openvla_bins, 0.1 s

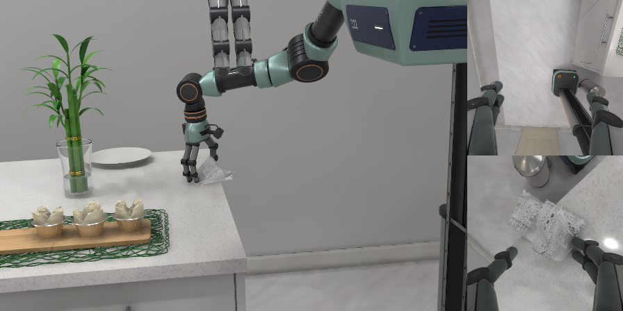R -84 39 1775, 11 92 37, -53 37 -76, 86, tips 0 -53 146, 12 49 146, -12 51 147. L -9 -115 733, 4 97 25, -12 -25 96, 126, tips 0 75 145, 12 -74 147, -12 -74 147. Camera 1415, -4 -97 -25

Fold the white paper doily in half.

127 128 127 128 128 128 167 128 129 128 128 127 128 128 127 128 128 128 128 128 128 128 255 128 128 128 128 128 128 128 128 128
